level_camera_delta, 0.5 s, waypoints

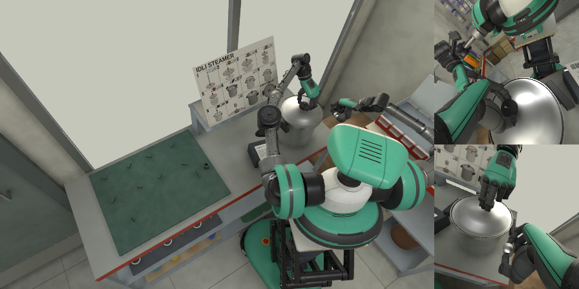R 558 1045 821, -24 97 -10, -41 0 91, 8, tips 17 30 106, 18 63 108, 6 45 63, -10 43 56, -22 42 51. L 414 1018 875, -1 100 0, -63 -1 78, 34, tips 17 -21 124, 24 -70 125, 7 -71 125, -10 -43 56, -22 -42 51. Base. Camera 1252, 0 84 54, 100 0 0

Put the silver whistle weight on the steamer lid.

R501500501500500500492t500504498i501495498m500500500r500500500l500500500 L501501503500459498511t500506500i501494500m500494500r500500500l500500500 B500500500
